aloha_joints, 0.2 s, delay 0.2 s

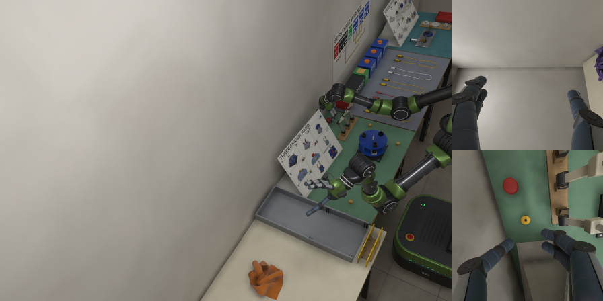R joints -19 52 62 -15 -77 -158, 766 -15 935, 0 0 -100, -100 8 0, 44, tips 0 -31 145, 12 30 147, -12 30 147. L joints 58 58 107 -4 -107 -7, 451 812 1360, 55 83 13, -4 18 -98, 126, tips 0 75 145, 12 -74 147, -12 -74 146. Torso joints 510. Base. Camera 32 1551 2592, 50 -48 -72, -81 -55 -20
[1.007, 1.005, 1.874, -0.072, -1.872, -0.130, 1.00, 0.000, 0.075, 0.145, 0.012, -0.074, 0.147, -0.012, -0.074, 0.146, -0.330, 0.910, 1.089, -0.267, -1.348, -2.759, 0.35, 0.000, -0.031, 0.145, 0.012, 0.030, 0.147, -0.012, 0.030, 0.147, 0.510, 0.000, 0.000, 0.000]

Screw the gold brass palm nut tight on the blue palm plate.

[1.006, 1.003, 1.874, -0.072, -1.871, -0.130, 1.00, 0.000, 0.075, 0.145, 0.012, -0.074, 0.147, -0.012, -0.075, 0.146, -0.329, 0.875, 1.053, -0.271, -1.279, -2.740, 0.35, 0.000, -0.031, 0.145, 0.012, 0.030, 0.147, -0.012, 0.030, 0.147, 0.510, 0.000, 0.000, 0.000]
